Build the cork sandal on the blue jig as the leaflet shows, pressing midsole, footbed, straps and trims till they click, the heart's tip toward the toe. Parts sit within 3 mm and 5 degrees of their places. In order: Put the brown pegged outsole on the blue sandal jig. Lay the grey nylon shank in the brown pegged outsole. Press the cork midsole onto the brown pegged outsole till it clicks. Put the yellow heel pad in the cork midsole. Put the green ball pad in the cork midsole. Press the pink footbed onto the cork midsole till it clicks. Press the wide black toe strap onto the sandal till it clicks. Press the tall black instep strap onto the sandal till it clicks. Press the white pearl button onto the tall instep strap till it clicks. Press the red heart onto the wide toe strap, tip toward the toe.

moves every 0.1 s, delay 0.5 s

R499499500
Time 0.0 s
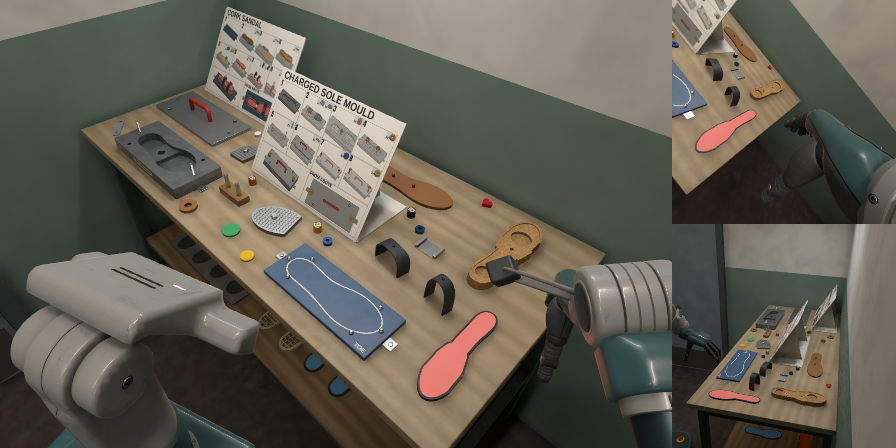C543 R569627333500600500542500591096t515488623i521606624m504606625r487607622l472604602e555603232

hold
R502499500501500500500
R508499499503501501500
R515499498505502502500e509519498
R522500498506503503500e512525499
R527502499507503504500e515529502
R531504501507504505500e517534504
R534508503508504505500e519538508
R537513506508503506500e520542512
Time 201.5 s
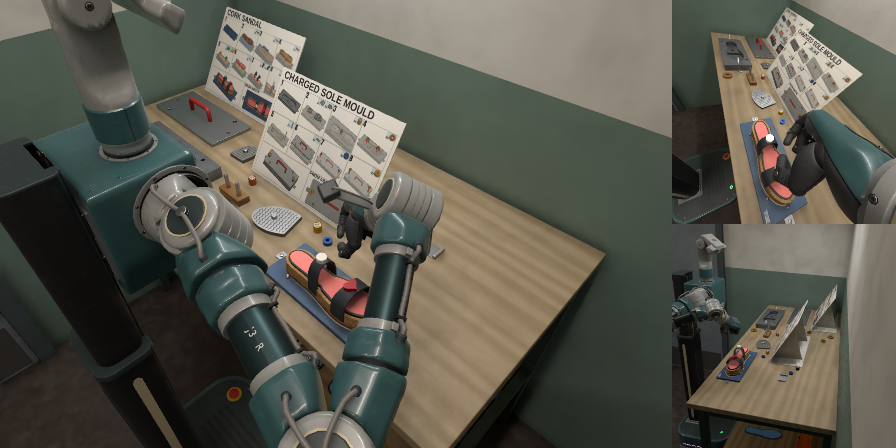C543 R500640388464593499495500600007t517531607i518563608m507544574r490540566l479539559e498620291

Rt503488509
Rt501495503i500503501
Rt500499501
Rt500499500
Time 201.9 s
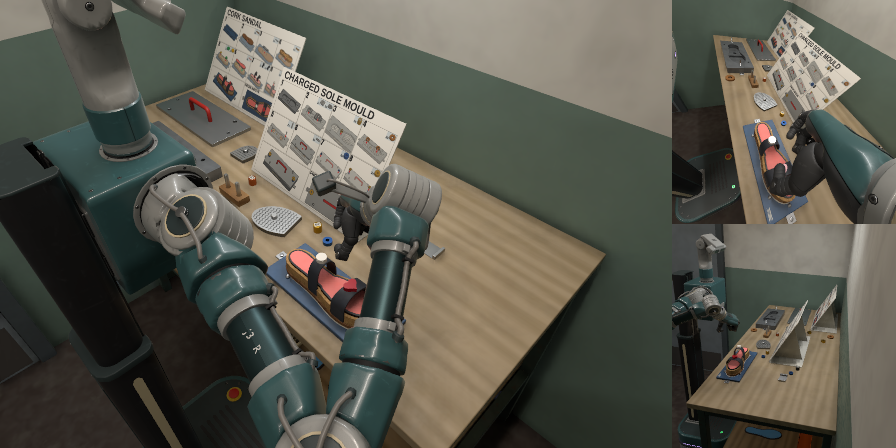C543 R499637387464593498495500600030t515517610i516579611m507544574r490540566l479539560e498621291

Rt499498500i500501500
hold
hold
Rt499500500
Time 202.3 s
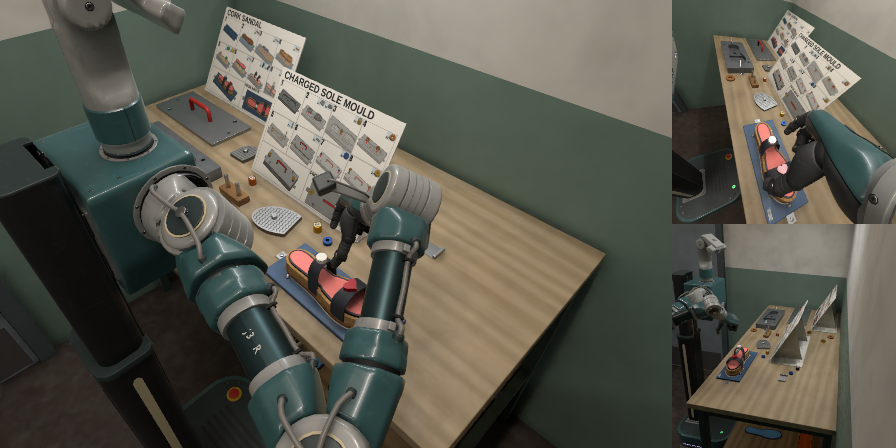C543 R499637387464593498495500600053t517501624i515592625m507544574r490540566l479539560e498621291

hold
hold
hold
hold
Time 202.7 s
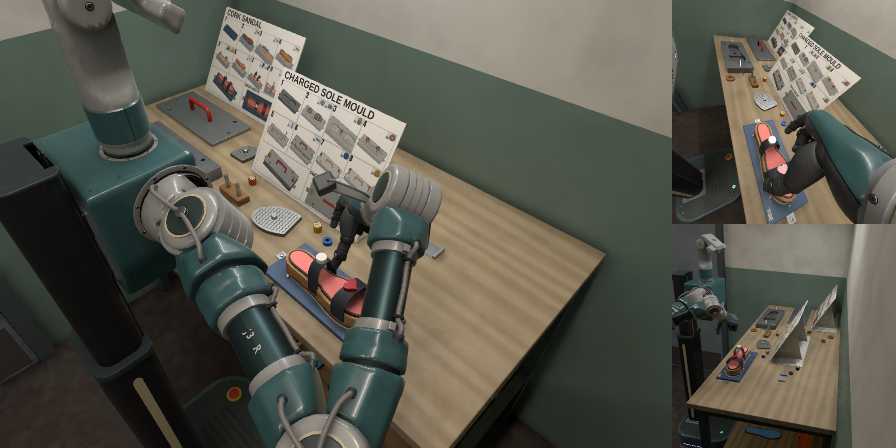C543 R499637387464593498495500600055t516499624i515594625m507544574r490540566l479539560e498621291

hold
hold
hold
hold
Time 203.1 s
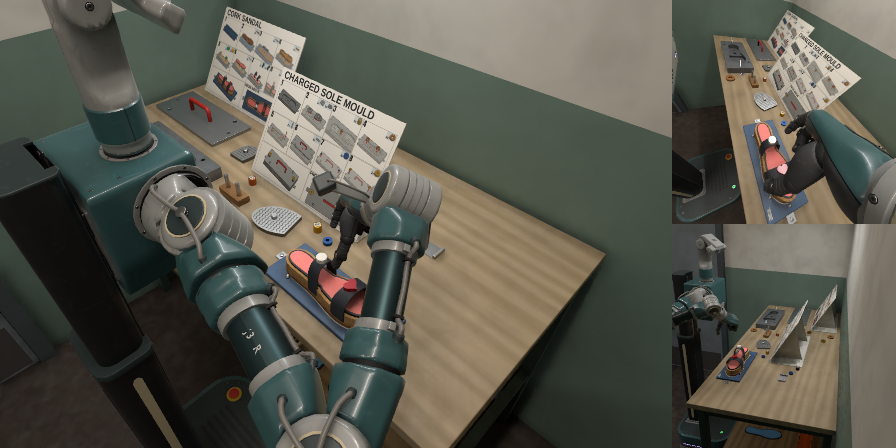C543 R499637387464593498495500600055t515499624i515594625m507544574r490540566l479539560e498621291

hold
hold
hold
hold
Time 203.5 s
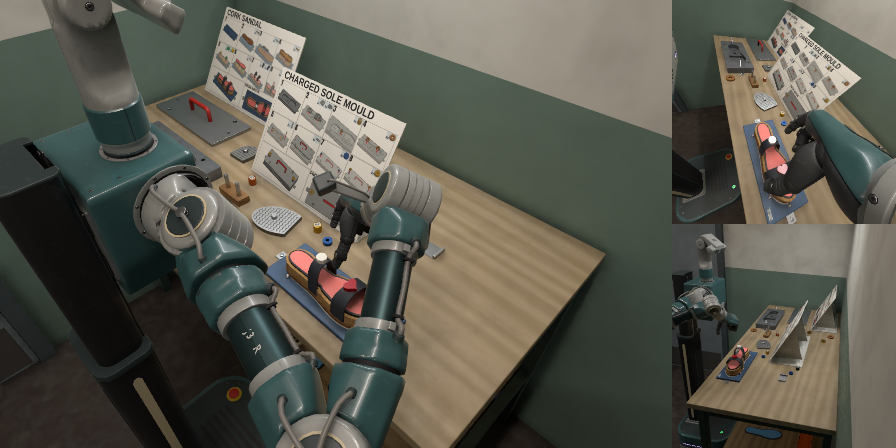C543 R499637387464593498495500600055t515499624i515594625m507544574r490540566l479539560e498621291

done
